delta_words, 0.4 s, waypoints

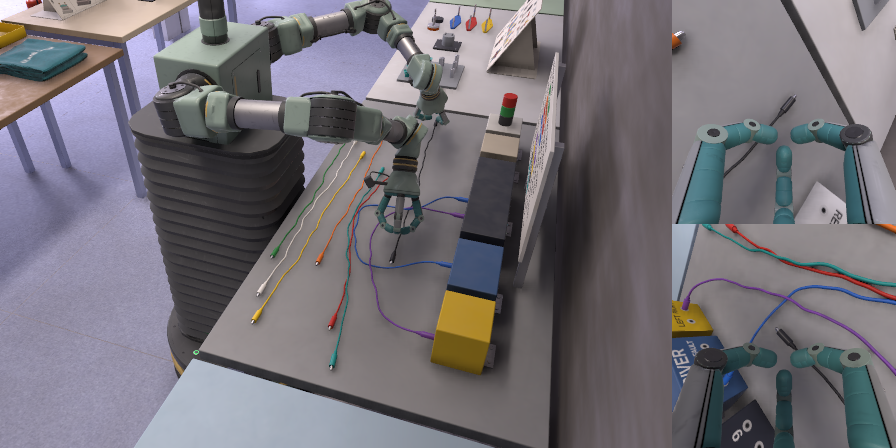R 153 843 1023, -11 81 -58, 15 59 79, 17, tips 0 -17 132, 14 8 132, -14 8 133. L 328 842 1616, 26 81 52, 36 -59 72, 17, tips 0 17 133, 14 -8 132, -14 -8 132. Base. Camera 896, 0 62 78, 100 -1 0

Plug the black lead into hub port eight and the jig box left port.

R left 4 down 43 near 23 ccw 2 open 1t500500500i501500500m499500500 L right 12 down 42 away 37 ccw 2 open 1t500500500i501500500m499500500 B500500500
